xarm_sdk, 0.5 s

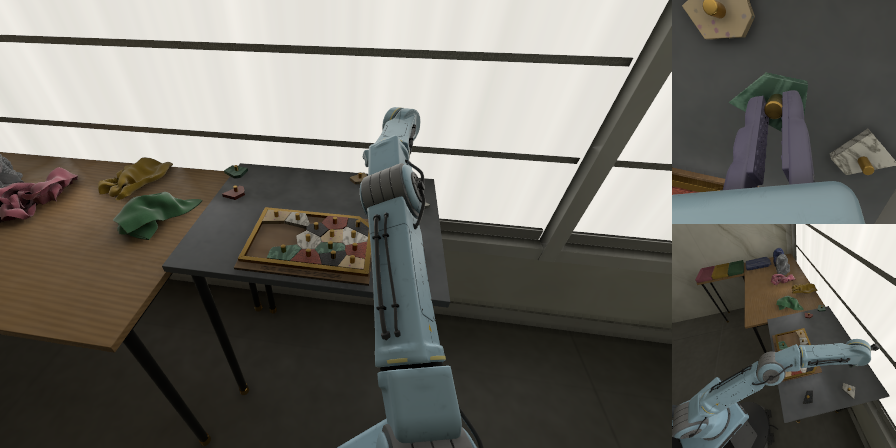R 737 -388 923, 40 -10 -91, -22 -98 1, 12. Base. Head -27 40. Camera 16 146 1446, 68 -35 -64, -45 -89 0
arm.set_servo_cartesian([736.9, -388.2, 923.1, 179.3, -24.4, -12.5])
arm.set_gripper_position(141)
base.move(0.0, 0.0, 0.0)
head.move(-26.9, 40.0)

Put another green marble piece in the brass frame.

arm.set_servo_cartesian([726.6, -320.3, 930.3, 179.8, -24.3, 39.9])
arm.set_gripper_position(94)
